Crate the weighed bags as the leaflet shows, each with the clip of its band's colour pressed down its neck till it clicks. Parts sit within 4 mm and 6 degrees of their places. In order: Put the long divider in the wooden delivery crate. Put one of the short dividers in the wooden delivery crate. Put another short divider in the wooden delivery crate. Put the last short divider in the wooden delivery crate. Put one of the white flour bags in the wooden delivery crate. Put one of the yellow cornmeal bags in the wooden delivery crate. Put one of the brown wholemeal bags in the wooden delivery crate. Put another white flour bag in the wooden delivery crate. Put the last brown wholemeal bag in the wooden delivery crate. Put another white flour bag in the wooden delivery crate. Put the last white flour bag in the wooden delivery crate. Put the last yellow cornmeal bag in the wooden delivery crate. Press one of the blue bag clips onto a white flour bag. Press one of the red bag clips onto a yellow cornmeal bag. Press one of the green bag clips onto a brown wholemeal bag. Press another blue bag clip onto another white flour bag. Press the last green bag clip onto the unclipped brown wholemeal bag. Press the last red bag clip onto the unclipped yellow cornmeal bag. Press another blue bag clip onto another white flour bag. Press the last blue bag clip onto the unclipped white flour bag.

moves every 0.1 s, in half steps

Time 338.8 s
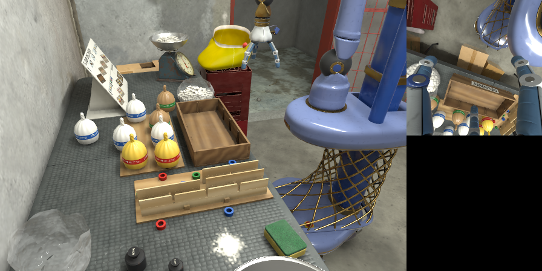C532 R558598552498600502508502400142t500418647i571541647m429541647e628505518

hold
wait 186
B502505501
B506516504
B512530508
B516541511
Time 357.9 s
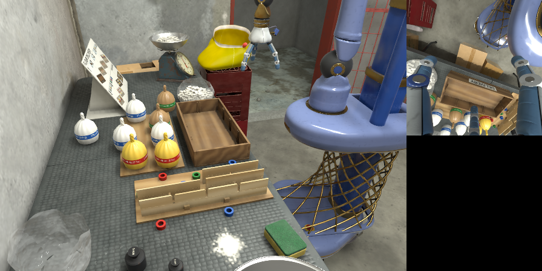C532 R556598544498600502509502400142t500418647i571541647m429541647e626505512

B520549512
B522555514
B522557515
B521556514
B519549512
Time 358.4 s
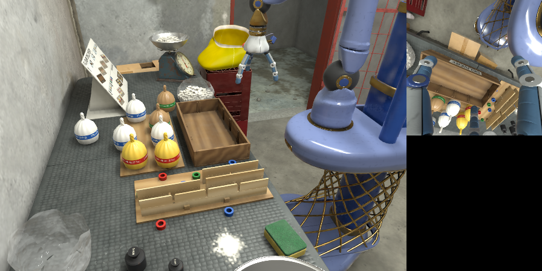C532 R547598511498600502514503401142t500418647i571541647m429541647e619505482

B517542511
B512529508
B506516504
hold
B501501500
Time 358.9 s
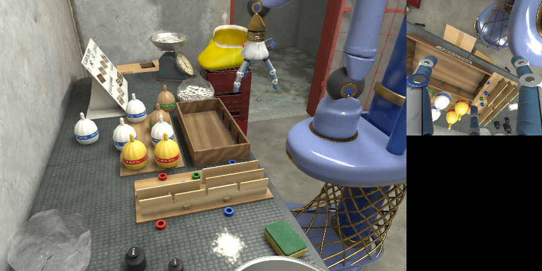C532 R543598495498600502517503401142t500418647i571541647m429541647e616505468

B502501500
B503502501
B503502501
B504503501
B505504501
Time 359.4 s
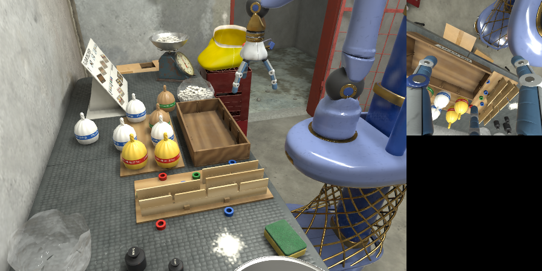C532 R542598493498600502517502401142t500418647i571541647m429541647e614505466

B506505502
B506505502
B507505502
B508506502
B508507503
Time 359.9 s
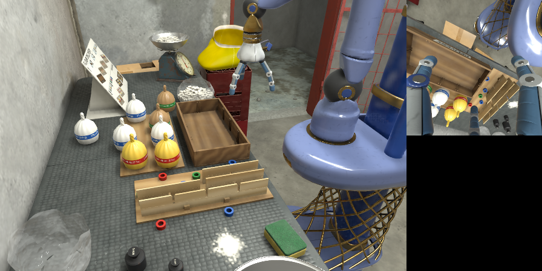C532 R538598489498600502517502402142t500418647i571541647m429541647e611505463

B508507503
B508507503
B508507503
B508507502
B509506502
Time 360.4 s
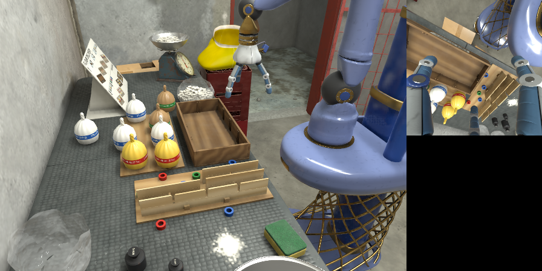C532 R535598484498600502518503402142t500418647i571541647m429541647e608505458

B509506503
B508506503
B507507502
B507506502
B507505502
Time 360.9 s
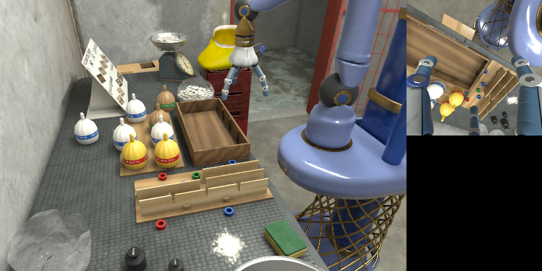C532 R531598479498600502519503402142t500418647i571541647m429541647e605505454

B506505502
B505505502
B504504501
B504503501
B503502501
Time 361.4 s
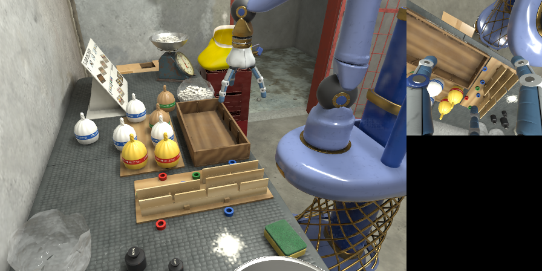C532 R529598476498600502520502402142t500418647i571541647m429541647e602505451

B502501501
hold
hold
hold
hold
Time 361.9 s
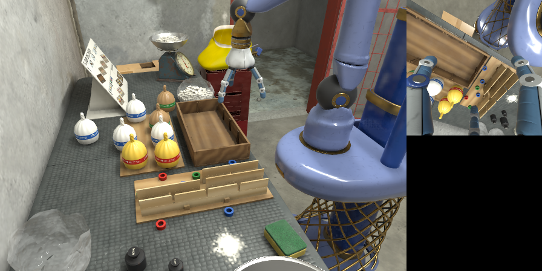C532 R528598475498600502520502402142t500418647i571541647m429541647e602505451

hold
hold
hold
hold
hold
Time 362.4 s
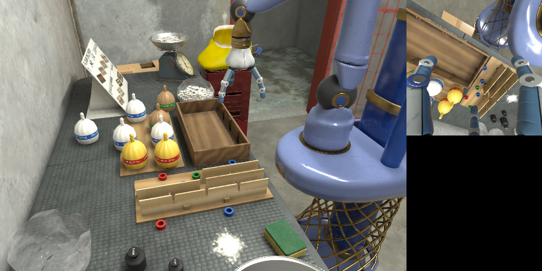C532 R528598475498600502520502402142t500418647i571541647m429541647e602505451

hold
hold
hold
hold
hold
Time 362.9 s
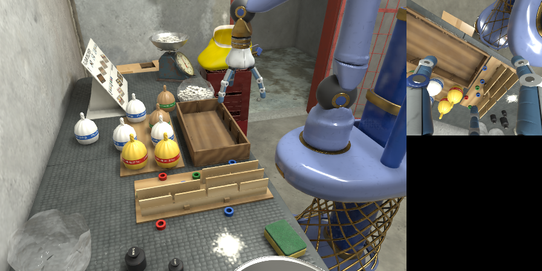C532 R528598475498600502520502402142t500418647i571541647m429541647e602505451

hold
hold
hold
hold
hold
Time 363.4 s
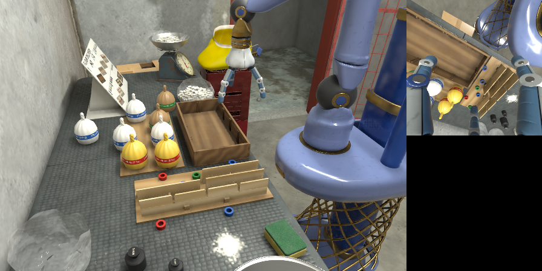C532 R528598475498600502520502402142t500418647i571541647m429541647e602505451

hold
hold
hold
hold
hold
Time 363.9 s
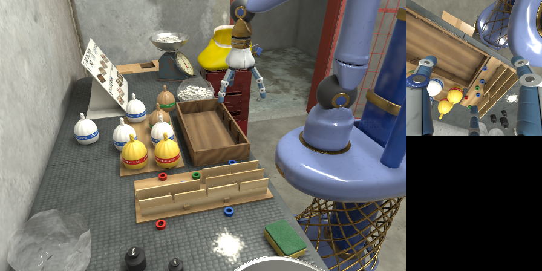C532 R528598475498600502520502402142t500418647i571541647m429541647e602505451

hold
R495488488t500504500i497498500m503498500
R488478473t500509500i492495500m508495500
R479484450t500512500i490494500m510494500
R469498432t500510500i491495500m509495500
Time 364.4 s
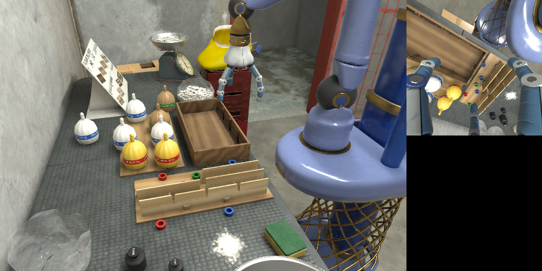C532 R526595470498600502520503402130t500427647i563536647m437536647e602505450

R462512417t500508500i491495500m509495500
R457522408t500506500i491495500m509495500
R455528410t500505500i491495500m509495500
R457532411498498501500t500506500i491495500m509495500
R458534410t500507500i491495500m509495500
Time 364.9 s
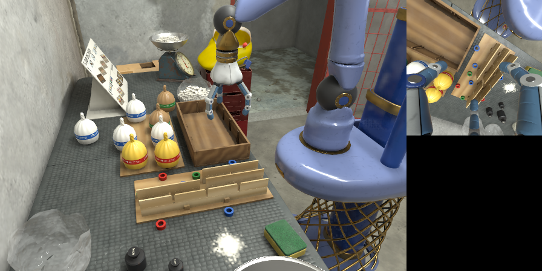C532 R515601447498600503520503402104t500437647i550529647m450529647e590506449

R461538407t500508500i490495500m510495500
R461544407t500508500i490495500m510495500
R461548410t500508500i490494500m510494500
R459552411t500508500i490494500m510494500
R461554413498498501500t500508500i490494500m511494500
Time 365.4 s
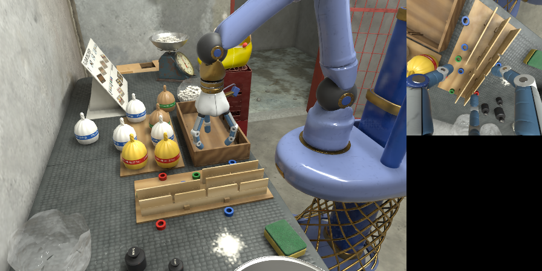C532 R504613422499600503521503402074t500450647i536521647m464521647e572510443

R462558417t500510500i489493500m511494500
R464564423t500512500i489493500m511493500
R473568439t500512500i489493500m511493500
R482566460t500513499i494497499m505497499
R490554482t500513499i495497499m505497499
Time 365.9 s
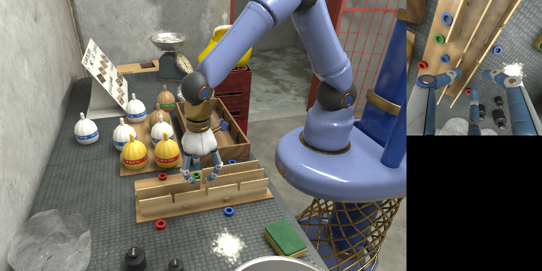C532 R496630405499600503522503402040t500466647i522512647m478512647e555520434

R496540495t500505499
R500522500t500507497i487493495m513492495
Rt500501500i499500500m501499500
Rt500503501i501501501m499501501
hold
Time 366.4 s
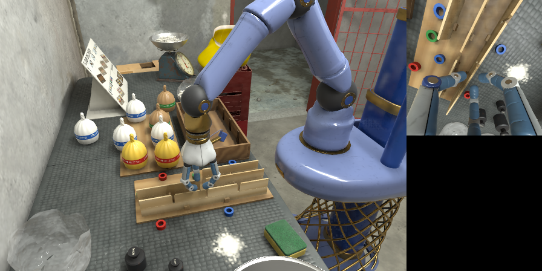C532 R496635404498600502522503402026t500475646i516510645m484509645e553522433

Rt500503501
Rt500509496i488493494m512493494
Rt500502500i501500500m499500500
hold
hold
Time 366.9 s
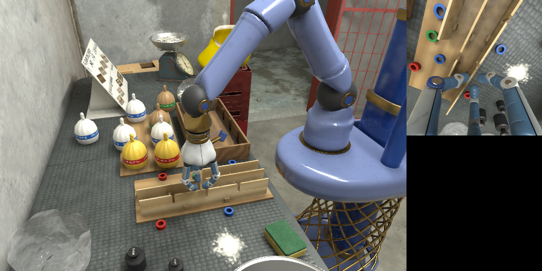C532 R496635404498600502522503402022t500480646i516509645m484509645e553522433

hold
R500522500t500502500i499500500m501500500
R500544500t500505500i496498500m504498500
R500544500
R500532500t500505500i496498500m504498500
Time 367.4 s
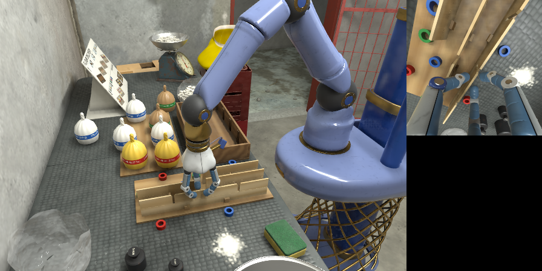C532 R496642404498600502522503402021t500483646i516509646m484509646e549525431

R500516500t500505500i496498500m504498500
Rt500505500i496498500m504498500
Rt500505500i496498500m504498500
Rt500505500i496498500m504498500
Rt500505500i496497500m504497500
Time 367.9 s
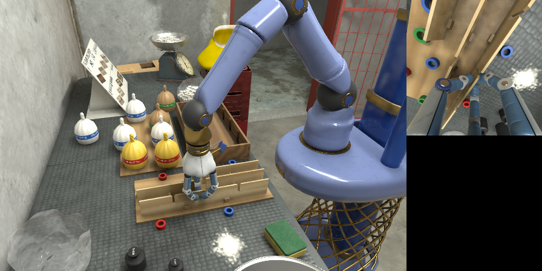C532 R496644404498600502522503402009t500489647i511507647m489507647e548525431

Rt500499500i496497500m504497500
Ri495496500m505496500
Rt500499499i495496499m505496499
Rt500503499i498498499m502498499
Rt500516492i486491489m514491489
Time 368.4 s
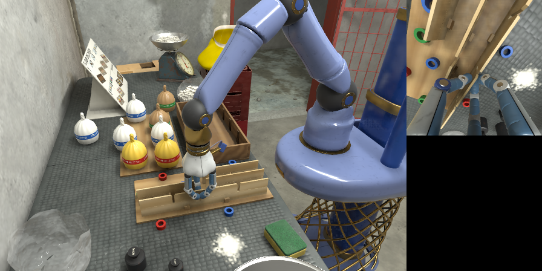C532 R496644404498600502522503402004t500487647i507505647m493505648e549525431

Rt500526484i472484475m528484475
R500496500t500532477i465479464m535479464
R500488500
R500474500i467480466m533480466
R500456500
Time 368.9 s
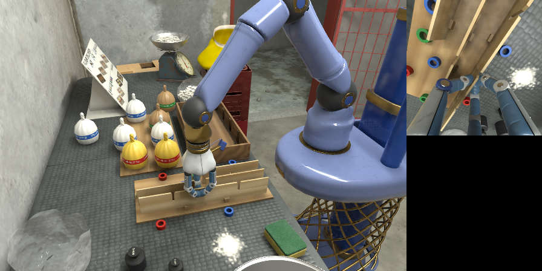C532 R496641404498600502522503402000t500491646i505504645m495504645e550524432

R498440504499502498500
R498424520499508498500
R500416537500516500500
R502420561500526500500
R505430577500534500500
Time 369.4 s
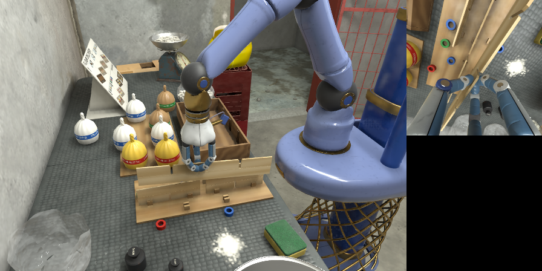C532 R496622412498600502510502401000t500491646i505504645m495504645e560516438

R505444590499538498500
R506454594500538497500
R506464597502540499500
R505470593502540499500
R505476595502540499500
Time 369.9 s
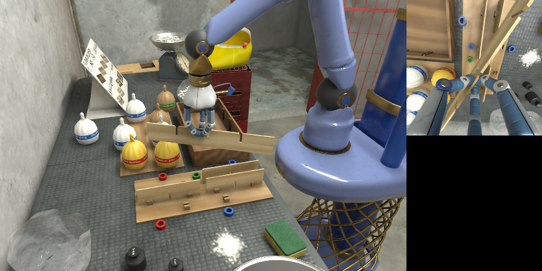C532 R499610436499600502475501403000t500491646i505504645m495504645e570511446

R505480595502538499500
R506486594500538500500
R506490591500540500500
R505492593502540499500
R505496593502538499500
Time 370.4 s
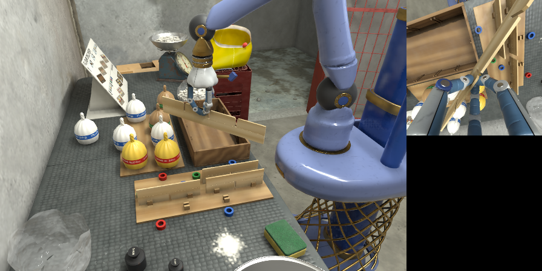C532 R501607461500600502442501418000t500491646i505504645m495504645e574510451

R506500594502538499500
R508502593500538500500
R506506591500540500500
R505510590502540499500
R502516590502538499500
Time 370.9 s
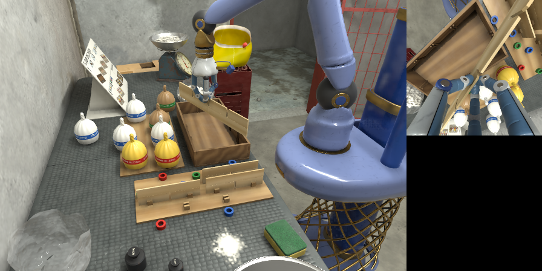C532 R504608485501600501417502444000t500491646i505504645m495504645e571511456

R504522591500538500500
R506532594500538500500
R509546589502536499500
R507558570502530499500
R506566547500522500500
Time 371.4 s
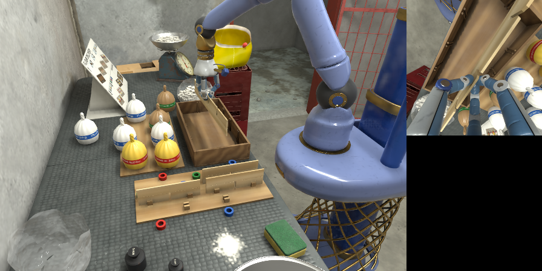C532 R506618507503600500404503474000t500491646i505504645m495504645e561516464

R503558526501510502500
R501540510
R501520502
hold
hold
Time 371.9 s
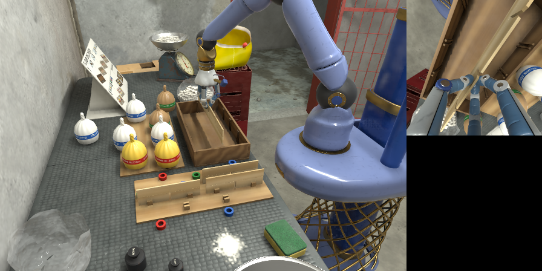C532 R507628510502600500402502478000t500491646i505504645m495504645e557520467

hold
hold
hold
hold
hold
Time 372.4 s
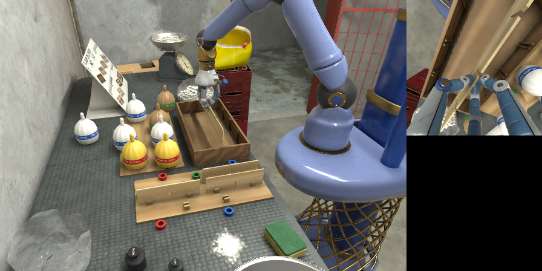C532 R507628510502600501402502478000t500491646i505504645m495504645e557519467

hold
hold
hold
hold
hold
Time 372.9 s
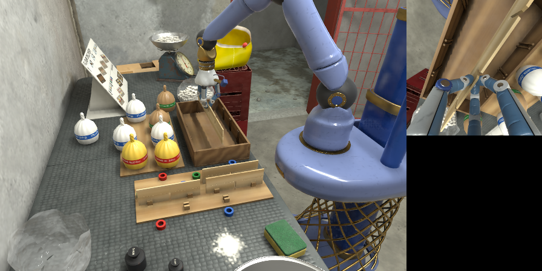C532 R507628510502600501402502478000t500491646i505504645m495504645e557519467

R497502500
R496502498499502498500
R496504498
R499506498501500502500
R502508499
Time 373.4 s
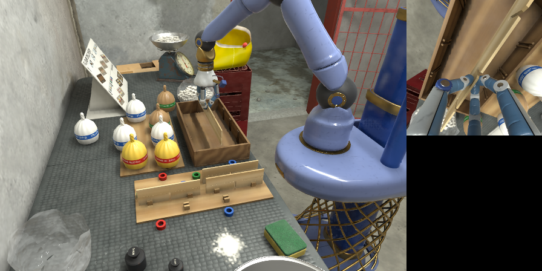C532 R506629510502600500402502479000t500491646i505504645m495504645e556520467

R502506499
R500506497
R502504496
R500504497499500498500
R499504498
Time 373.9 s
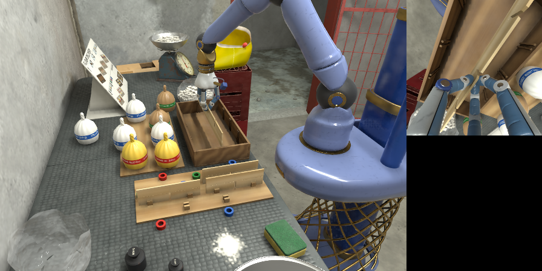C532 R506630509502600501402502479000t500491646i505504645m495504645e555520467

R498506501497500500500
R498508501
R498510501
R500510500
hold
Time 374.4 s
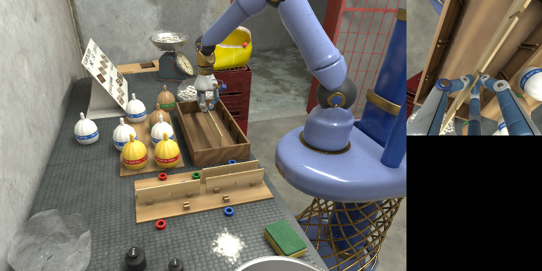C532 R506633509502600499402502479000t500491646i505504645m495504645e554521468

R501502502
hold
hold
hold
hold
